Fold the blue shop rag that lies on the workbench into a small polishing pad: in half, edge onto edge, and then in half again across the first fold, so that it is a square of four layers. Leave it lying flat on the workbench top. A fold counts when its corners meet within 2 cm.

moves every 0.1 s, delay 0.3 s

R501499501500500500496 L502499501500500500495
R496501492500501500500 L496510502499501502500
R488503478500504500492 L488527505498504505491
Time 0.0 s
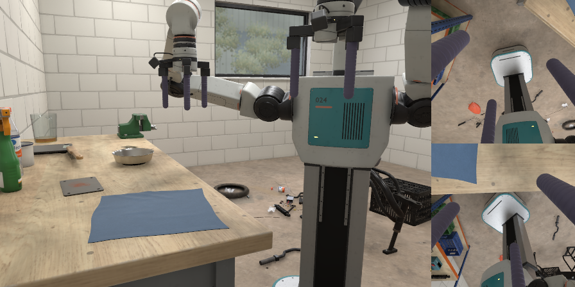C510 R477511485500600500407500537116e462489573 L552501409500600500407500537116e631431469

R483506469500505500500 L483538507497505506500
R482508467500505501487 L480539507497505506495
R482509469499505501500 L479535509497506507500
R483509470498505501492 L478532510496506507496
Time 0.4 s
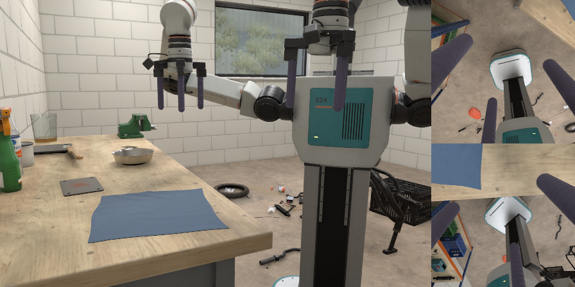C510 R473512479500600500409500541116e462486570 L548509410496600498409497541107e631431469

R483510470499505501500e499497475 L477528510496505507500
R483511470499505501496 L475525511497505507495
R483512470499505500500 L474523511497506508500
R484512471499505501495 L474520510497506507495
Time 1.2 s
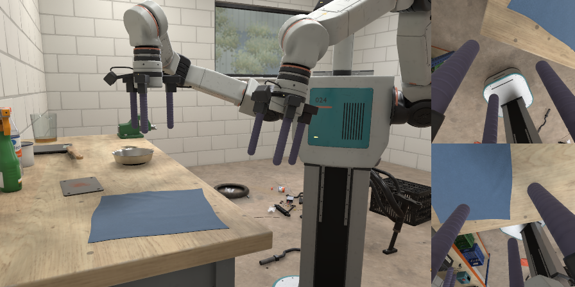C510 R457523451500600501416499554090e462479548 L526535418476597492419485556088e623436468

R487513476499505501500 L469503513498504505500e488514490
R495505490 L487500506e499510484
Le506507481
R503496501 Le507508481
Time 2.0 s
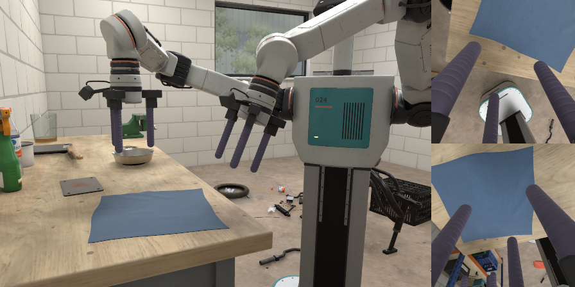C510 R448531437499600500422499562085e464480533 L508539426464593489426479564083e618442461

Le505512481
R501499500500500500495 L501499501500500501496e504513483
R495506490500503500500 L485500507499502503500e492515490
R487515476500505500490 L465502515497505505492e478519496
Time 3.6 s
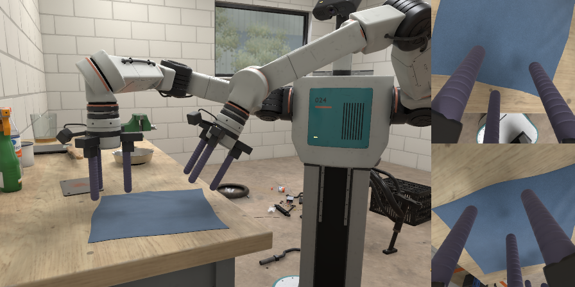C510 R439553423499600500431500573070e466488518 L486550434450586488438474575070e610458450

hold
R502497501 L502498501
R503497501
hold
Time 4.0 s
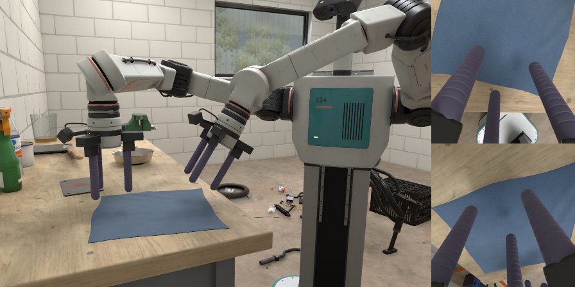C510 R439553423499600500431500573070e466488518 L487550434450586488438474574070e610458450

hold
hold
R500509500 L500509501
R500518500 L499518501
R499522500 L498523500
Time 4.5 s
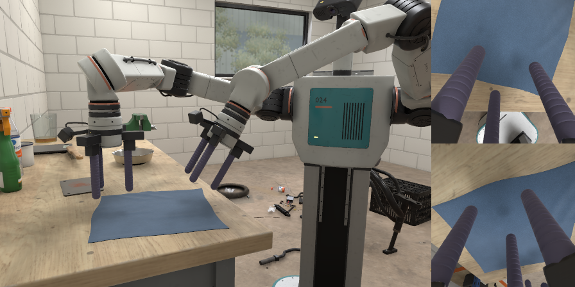C510 R440553423499600500431500573070e466487518 L487550434450586488438474574070e611458450

R499520500 L498520499
R500511500 L500511500
hold
hold
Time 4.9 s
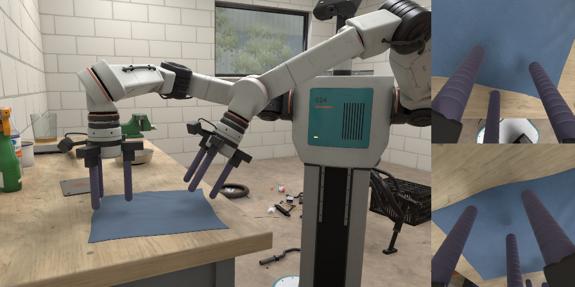C510 R439560422499600500431500573070e466490518 L486557434450586488438474574070e608461450

R502498501
hold
hold
R501500501 L500500501
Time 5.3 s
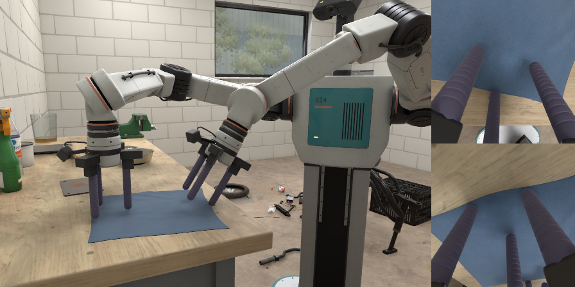C510 R439563422499600500431500573070e466491518 L486560434450586488438474575070e607462450

R502501501 L500501501
R502501501 L500502500
R501501501 L500501500
R501501501 L500501500
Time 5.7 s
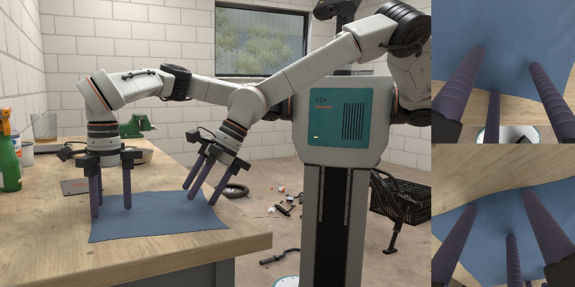C510 R439563422499600500431500573070e466491518 L485560434450586488438474574070e606462450

R501501501 L500502500
hold
L501501501
hold
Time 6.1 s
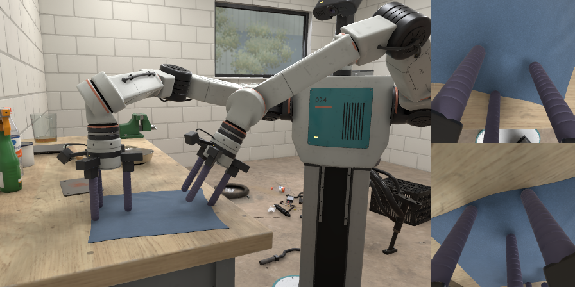C510 R439564422499600500431500573070e466491518 L485561433450586488438474574070e606463450

hold
R501501501
L500501501
R501502501 L500502501
hold
L500502501
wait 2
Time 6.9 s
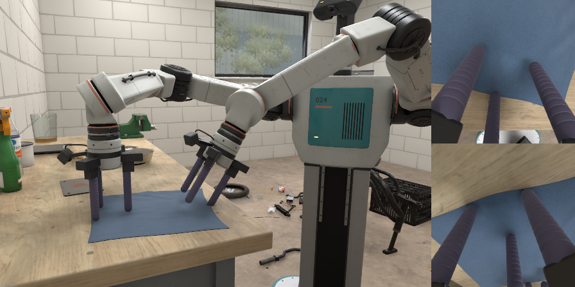C510 R439564422499600500431500573069e466491517 L485561433450586488438474574069e605464450

hold
L500503501
hold
hold
R501503501
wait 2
R502502501500500500492 L501504501500500500492
hold
R503503501500500501490 L502505501500500500490
R504502501 L503504501500500500490
R504502501500500500490 L503505501500500500490
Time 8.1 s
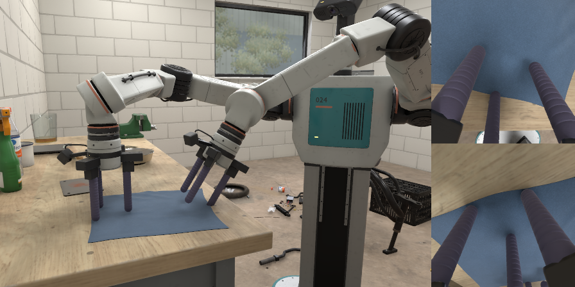C510 R439564422500600500431500573069e466492517 L484561433450586488438474574068e605464450

R504502502500500500490 L503504501500500500493
R503502502500500501490 L503505502500500500490
R504502502500500500490 L503505502500500500490
R503502501500500500490 L503505502500500500490
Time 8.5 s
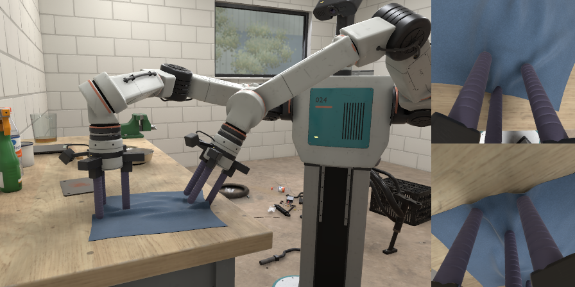C510 R440564422500600500431500573050e466491517 L485562433450586488438474574048e605464450

R503502501500500500490 L504505501
R503502501500500501490 L504505501500500500490
R504502502500500500490 L504506501
R504502502500500500490 L503505501500500499491
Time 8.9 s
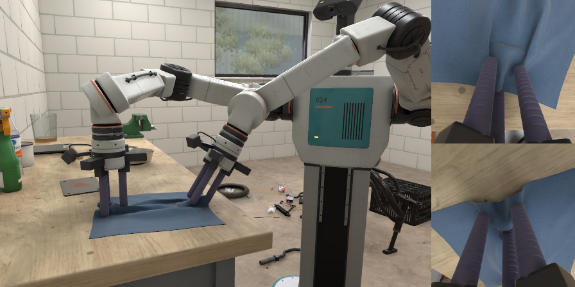C510 R441564423500600500431500572030e466491518 L486563434449585488438474574028e605463451

R503502502500500500491 L504506502500500499491
R502502501500500500495 L503505502500500499495
R502502501500500500495 L503505502501500499495
R502502501500500500495 L503505502501500499495
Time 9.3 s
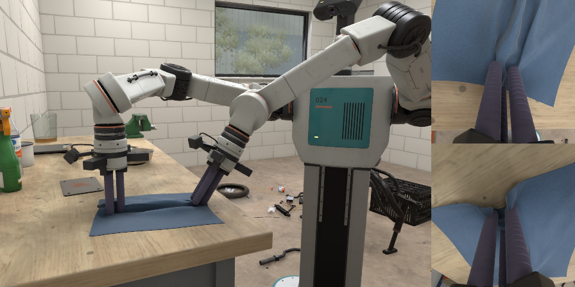C510 R442564423499600500431500572010e465491519 L486563434449585488438474574009e605462451

hold
hold
hold
hold
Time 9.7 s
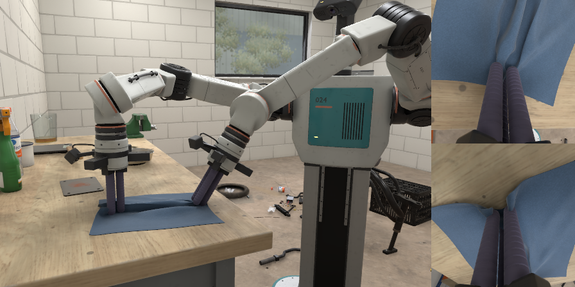C510 R442564423499600500431500572009e465491519 L487563434449585488438474574008e606462451

R501492501 L504494501
R501482501 L506484501
R502474501 L505474501
R503472501500500501500 L504471503
R501471503500500502500e503492498 L502471505
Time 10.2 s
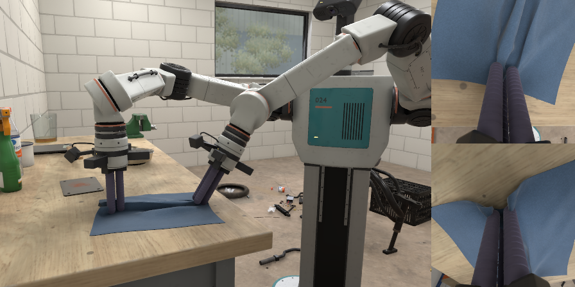C510 R442563423500600500431500572009e465490519 L487562434450586488438474574008e606462451

R499471505500501503500e502492502 L501472505
R498472508499501504500e500491507 L499472508
R499472511499500505500e499491511 L498472511
R499475515499500505500 L498475515
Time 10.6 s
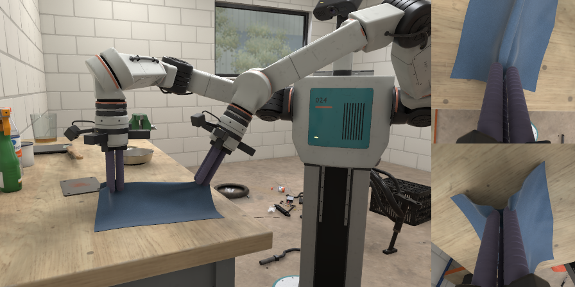C510 R442551424498600499431499572009e466485520 L488550435450586488438474574008e610456452

R497478518499500505500 L498479517
R496482521499500505500 L496483522e496497508
R495486523500500505500 L495486524
R497492516 L498492516
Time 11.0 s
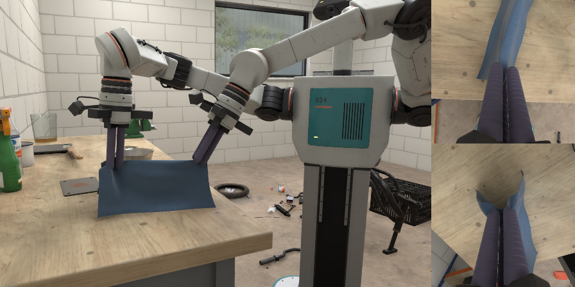C510 R441539429490599497432495573009e465481527 L487538440450586488438474574008e612451455

hold
hold
R502499499
hold
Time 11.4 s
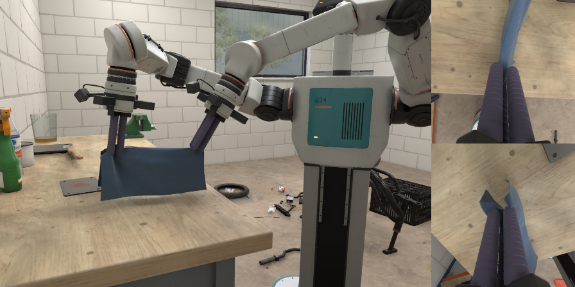C510 R439535437485599496432492573009e464480536 L485534448450586488438475574008e611448460

hold
R501498503 L501498503
R502497503
L502499501
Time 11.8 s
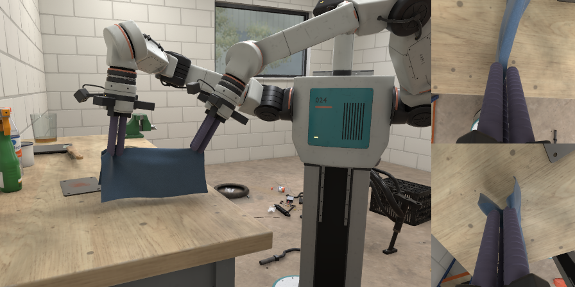C510 R439535436485599497432492573009e464479536 L485534447450586488438474574008e611449459

L502499501
hold
R501499501
hold
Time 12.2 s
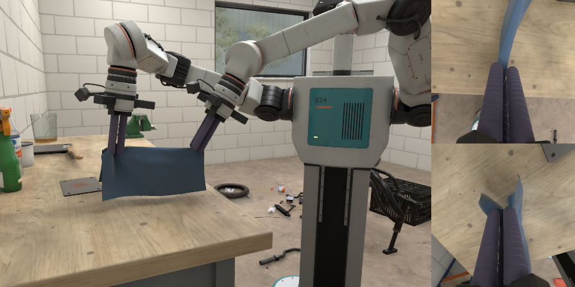C510 R439534437485599497432492573009e464479536 L485534448450586488438474574008e611448460

hold
hold
hold
hold
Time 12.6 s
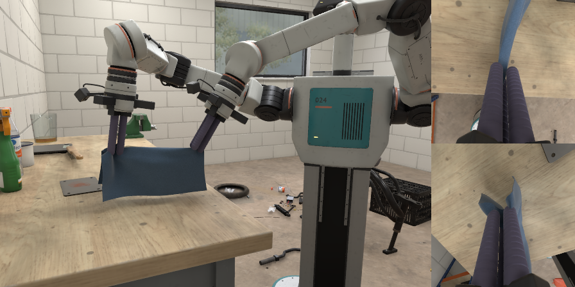C510 R439534437485599497432492573009e464479536 L485534448450586488438474574008e611448460

hold
hold
hold
hold
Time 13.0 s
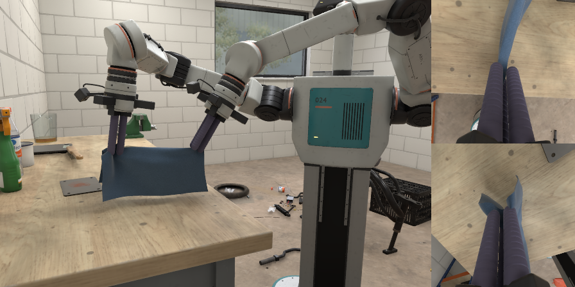C510 R439534437485599497432492573009e464479536 L485534448450586488438474574008e611448460

hold
hold
hold
hold
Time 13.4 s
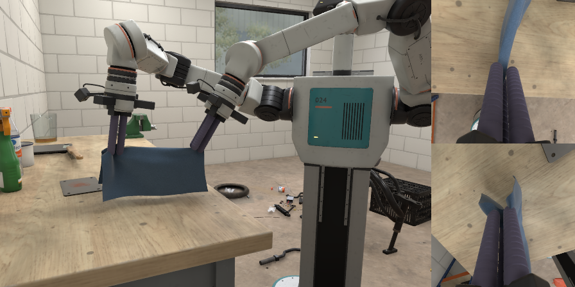C510 R439534437485599497432492573009e464479536 L485534448450586488438474574008e611448460

hold
R504505492500500503500 L504506492502500501500
R506512483501500505500 L506512483505500502500
R507514478502500505500 L507514477507500502500
R506512477502499504500e506504473 L507512477507500502500
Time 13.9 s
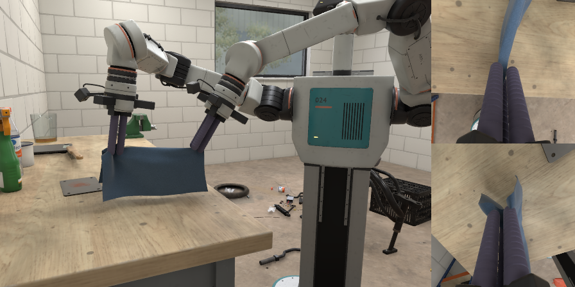C510 R439534437485599497432492573009e464479536 L485534448450586488438474574008e611448460

R506509478502499503500 L507510479506500502500
R507508480502500502500 L507508480506500502500
R507508480502500501500 L507509480506500502500
R507510479502500501500 L507510479507500502500
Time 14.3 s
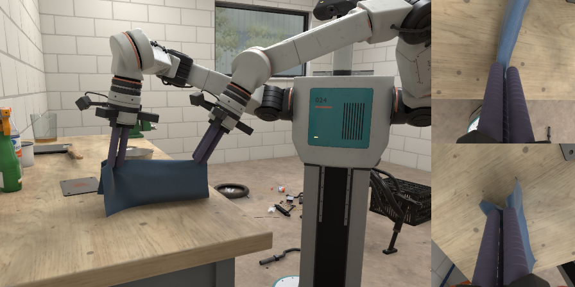C510 R441540428479598500432485572009e466479526 L487540439448585496439466571008e615455449

R507513479503500501500 L506513479507500502500
R506514480503500501500 L506515480506500502500
R505515482502500501500 L506516482506500502500e505532480
R506516484502500501500 L506516483506500502500
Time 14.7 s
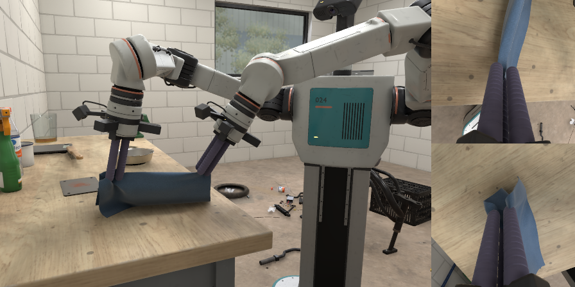C510 R443545418477597504433481572009e471480514 L490545429446584505440457567008e619464439

R506520484502500501500 L506520483506500501500
R506521483502500501500e514521473 L506522483505500501500
R505518484e513520476 L505519484504500502500
R504514486501500501510 L504513486503500501510
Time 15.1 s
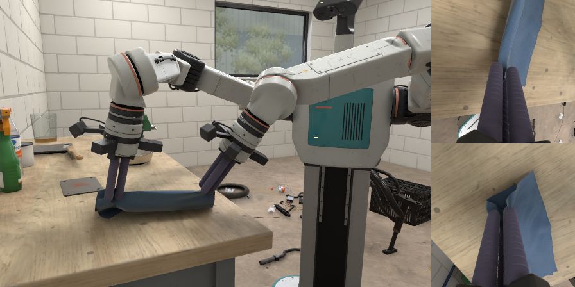C510 R445553410476597509433477571009e477483502 L492552421444582513441449563008e622476431

R503506489499499501507 L504505489499500500507
R502500491497499500521 L502499491495500499521
R500497492497500500500 L501497491494500499500
R501498491497500500515 L501497490494500499513
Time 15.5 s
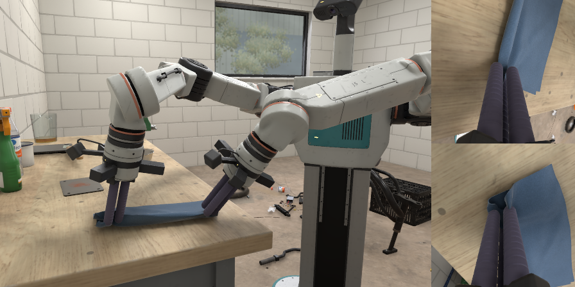C510 R447562402476596512433475570009e482490492 L493561413443580519442444559008e623486426

R504498487497500500500 L503498486493500498500
R505496484496500499500 L505496485492500498500
R505489485 L505491486493499499500
R504482489498500500505 L504483488496499499504
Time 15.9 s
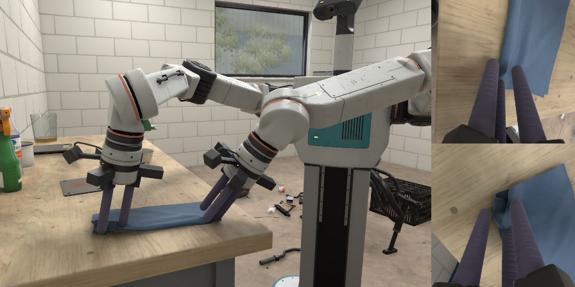C510 R447562397476597508433478571032e485491489 L493561408444582512441450563031e622485427

R505476492497501499500 L504475492498500499500
R505473497496502498505 L505470494498500499503e500495502
R509479503494504494500 L506473497498500498500
R513487509491506491506 L507480499498500497503
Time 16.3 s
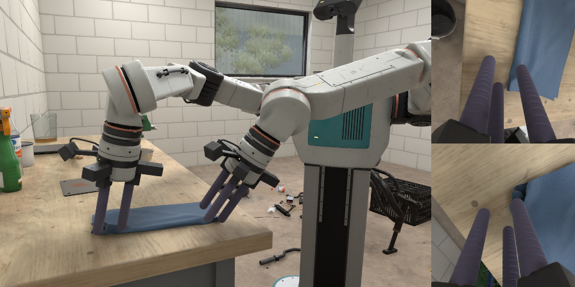C510 R448558390477597504433481571037e490492484 L495557402446584505440457567035e621481429

R516492515490506491500e469493534 L507484500498500497500
R517493519491505491500 L508487501498500497500
R519493520491506490506 L510488500498500497500
R522493523491506490500 L512489500498501497500
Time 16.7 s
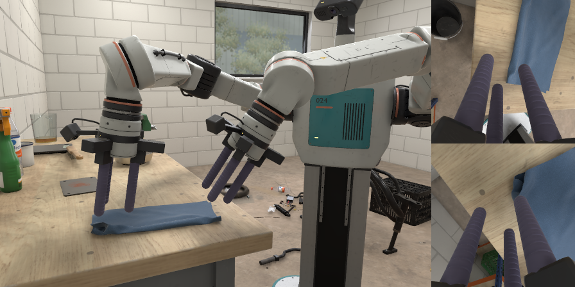C510 R452550391485599496436494577048e485487490 L497546400448586502439461569041e622476431

R523494526490506490505 L512488500498501497505
R523494528489507488500 L514488501497500496500
R522495528489507487506e478514547 L516487502497500496503
R520495524489507488500 L518486502498500496500
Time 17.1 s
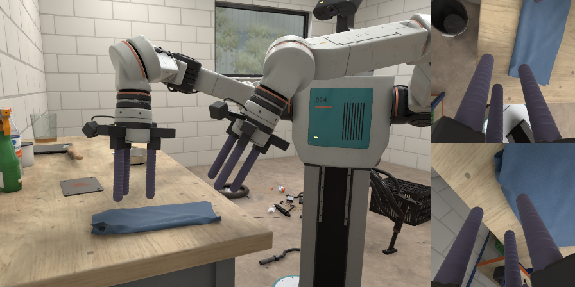C510 R459547399498598482443513581054e472483509 L500541400452588500437466570041e624471432

R516497518489507488500 L521485500498500496521
R511505511492506490500 L529484499496500493500
R506515505495504493500 L537483498494501491500e513481507
R504513502497502496500 L528488499495501493500e510488504
